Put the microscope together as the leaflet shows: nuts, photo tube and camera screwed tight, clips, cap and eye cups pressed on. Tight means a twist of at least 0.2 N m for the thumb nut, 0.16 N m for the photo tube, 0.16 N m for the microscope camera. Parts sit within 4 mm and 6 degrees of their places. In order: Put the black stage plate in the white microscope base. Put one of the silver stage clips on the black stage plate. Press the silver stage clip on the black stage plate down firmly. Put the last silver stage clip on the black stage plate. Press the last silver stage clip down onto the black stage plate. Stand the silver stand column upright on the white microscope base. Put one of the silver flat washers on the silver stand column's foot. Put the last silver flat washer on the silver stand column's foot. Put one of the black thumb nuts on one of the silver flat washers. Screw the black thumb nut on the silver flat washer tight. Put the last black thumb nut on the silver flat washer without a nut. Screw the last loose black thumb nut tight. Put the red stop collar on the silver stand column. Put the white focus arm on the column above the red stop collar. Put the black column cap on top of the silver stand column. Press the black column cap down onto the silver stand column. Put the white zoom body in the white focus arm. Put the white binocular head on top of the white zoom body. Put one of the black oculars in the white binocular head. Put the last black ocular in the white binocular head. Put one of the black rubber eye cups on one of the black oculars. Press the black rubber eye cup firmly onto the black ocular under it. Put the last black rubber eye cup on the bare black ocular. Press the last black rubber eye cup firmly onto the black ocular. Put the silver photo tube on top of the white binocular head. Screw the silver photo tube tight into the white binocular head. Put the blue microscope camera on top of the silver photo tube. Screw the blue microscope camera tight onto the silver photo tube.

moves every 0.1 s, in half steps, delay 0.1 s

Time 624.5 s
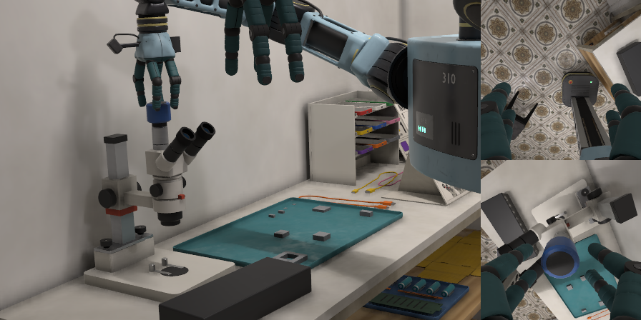C512 R459548633500600499455501589064t518460631i519540631m481540631r481460631e527513662 L506521478500600500473500596112t519566631i519434631m481434631r481566631e573501464

R510450515501500502500e505478491
R520464535505500509500
R530480558508500517500
R543500581510500525500
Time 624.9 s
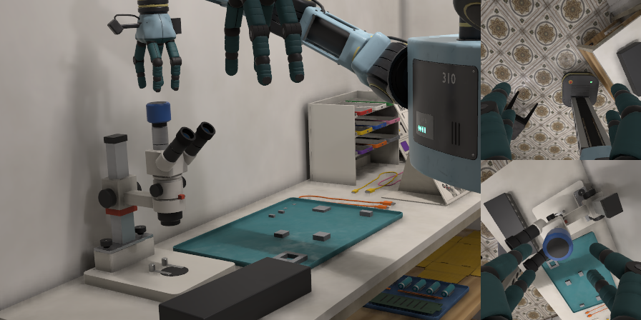C512 R460539635498600500455500589066t518459631i519541631m481541630r481459631e528510662 L506521478500600500473500596112t519566631i519434631m481434631r481566631e573501464

R550516596511500530500
R551534600512500531500
R546546594512500531500
R539548579511500527500
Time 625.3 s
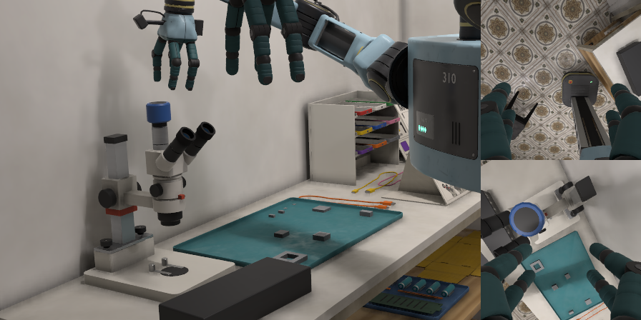C512 R467541650482598506456487589066t518459631i519541631m481541630r481459631e539519676 L506521479500600500473500596112t519566631i519434631m481434631r481566631e573501464

R531542559510500523500
R523528535
hold
hold
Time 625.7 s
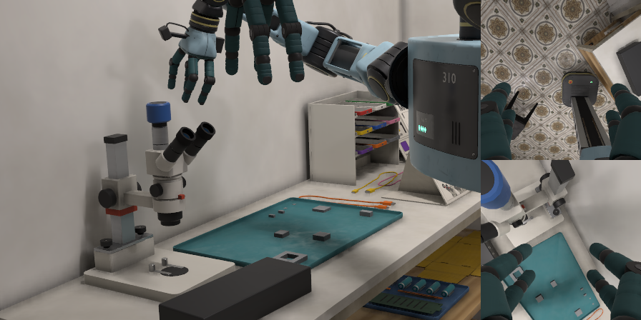C512 R471548662468594511459476588066t518459631i519541631m481541630r481459631e549534685 L506521479500600500473500596112t519566631i519434631m481434631r481566631e573501464

hold
hold
hold
R503498500
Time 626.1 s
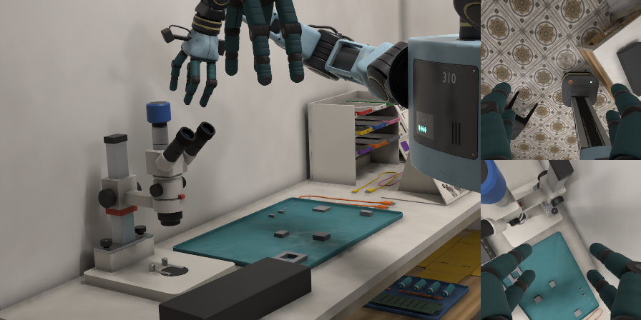C512 R472549662468594511459475588066t518459631i519541631m481541630r481459631e549535685 L506521478500600500473500596112t519566631i519434631m481434631r481566631e573501464

hold
hold
hold
hold
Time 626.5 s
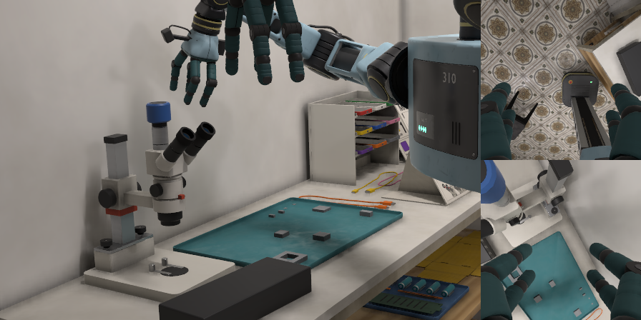C512 R472549662468594511459475588066t518459631i519541631m481541630r481459631e549535685 L506521479500600500473500596112t519566631i519434631m481434631r481566631e573501464

hold
hold
hold
hold
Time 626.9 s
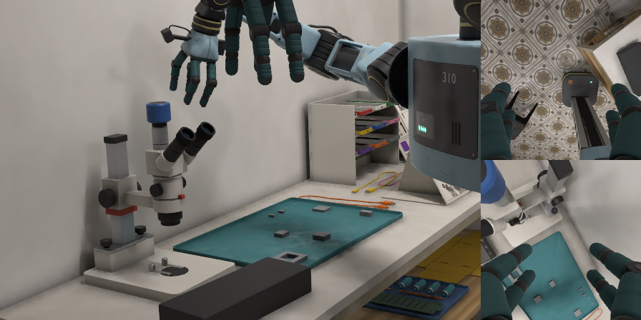C512 R472549662468594511459475588066t518459631i519541631m481541630r481459631e549535685 L506521478500600500473500596112t519566631i519434631m481434631r481566631e573501464

done
